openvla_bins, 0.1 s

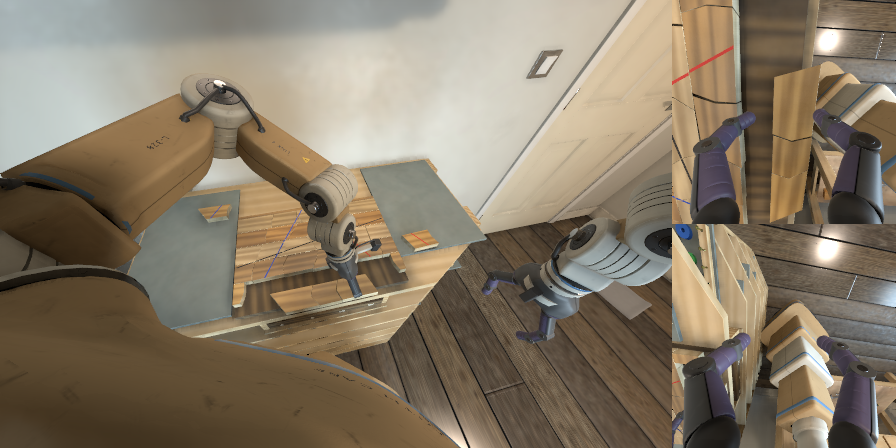R 351 181 468, -1 63 78, 33 74 -59, 79, tips 0 -48 146, 0 47 147. L 39 141 584, 19 57 80, 31 74 -60, 68, tips 0 43 146, 0 -42 146. Base. Camera 605, 0 -63 -78

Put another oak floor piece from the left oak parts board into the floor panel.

128 128 128 128 128 128 159 128 128 128 128 128 128 116 119 132 126 112 110 139 128 128 128 128 128 128 128 128 128
